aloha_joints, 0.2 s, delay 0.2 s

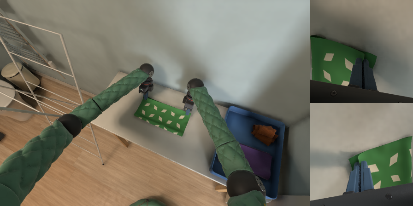R joints 47 7 -57 58 52 -99 -50, 817 28 28, -32 0 -95, -95 0 32, 2. L joints 39 28 -42 67 51 -103 -69, 815 322 28, -32 0 -95, 95 0 -32, 2. Torso joints 932. Base. Camera 368 -44 953, 41 27 -87, 43 -90 -8
[0.679, 0.489, -0.738, 1.164, 0.884, -1.795, -1.197, 0.02, 0.814, 0.114, -0.988, 1.005, 0.913, -1.729, -0.868, 0.02, 0.932, 0.000, 0.000, 0.000]

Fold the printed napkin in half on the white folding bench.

[0.685, 0.485, -0.739, 1.153, 0.883, -1.794, -1.201, 0.00, 0.815, 0.113, -0.988, 1.003, 0.914, -1.730, -0.869, 0.00, 0.932, 0.000, 0.000, 0.000]
